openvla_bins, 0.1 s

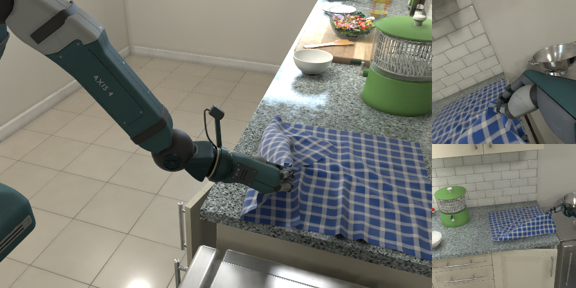R 139 58 787, 65 5 76, 67 44 -59, 0, tips 16 35 125, 22 49 125, 4 47 125. Camera 1523, 1 -84 -55

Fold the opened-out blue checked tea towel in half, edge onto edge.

136 131 125 135 130 130 0 128 128 128 128 128 128 128 128 128
